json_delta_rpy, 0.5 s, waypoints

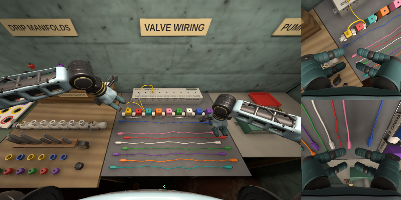R 386 -367 62, 0 -30 -95, 100 -3 1, 16, tips 19 -16 109, 19 16 109, -19 16 109, -19 -16 109. L 442 166 206, 26 -17 -95, -52 -86 1, 22, tips 19 19 109, 19 -19 109, -19 -19 109, -19 19 109. Base. Head 0 49. Camera 131 -1 592, 66 0 -75, 0 -100 0

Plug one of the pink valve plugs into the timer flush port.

{"right": {"position": {"x": -6.2, "y": -28.1, "z": -24.3}, "rotation": {"roll": -8.6, "pitch": 1.2, "yaw": 2.0}, "grip": 0.15, "thumb": {"thumb_x": 0.0, "thumb_y": -0.1, "thumb_z": 0.1}, "index": {"index_x": 0.0, "index_y": 0.6, "index_z": 0.2}, "middle": {"middle_x": 0.0, "middle_y": 0.3, "middle_z": 0.1}, "ring": {"ring_x": 0.0, "ring_y": -0.3, "ring_z": 0.2}}, "left": {"position": {"x": -1.9, "y": -27.8, "z": -4.4}, "rotation": {"roll": -5.9, "pitch": -6.6, "yaw": -20.8}, "thumb": {"thumb_x": 0.0, "thumb_y": -0.1, "thumb_z": 0.1}, "index": {"index_x": 0.0, "index_y": 0.1, "index_z": 0.1}, "middle": {"middle_x": 0.0, "middle_y": 0.3, "middle_z": -0.5}, "ring": {"ring_x": 0.0, "ring_y": -0.2, "ring_z": -0.1}}, "base": {"forward": 0.0, "left": -0.1, "turn_left": 0.0}}
